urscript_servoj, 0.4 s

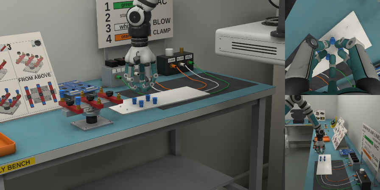R joints -27 39 112 0 28 39, 491 219 959, 0 0 -100, 98 -21 0, 27, tips 0 -22 147, 21 -6 146, 13 17 146, -13 17 147, -21 -7 146. Torso joints 833. Camera -722 1301 1399, 72 -64 -28, -67 -74 -3
servoj([-0.4693, 0.6852, 1.9593, -0.0002, 0.4933, 0.6847])
rq_move(211)
set_thumb([0.000, -0.022, 0.147])
set_index([0.021, -0.006, 0.146])
set_middle([0.013, 0.017, 0.146])
set_ring([-0.013, 0.017, 0.147])
set_little([-0.021, -0.007, 0.146])
set_torso([0.833])

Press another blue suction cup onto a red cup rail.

servoj([-0.4689, 0.7590, 1.9344, -0.0006, 0.4447, 0.6850])
set_thumb([0.000, -0.021, 0.146])
set_little([-0.020, -0.007, 0.146])
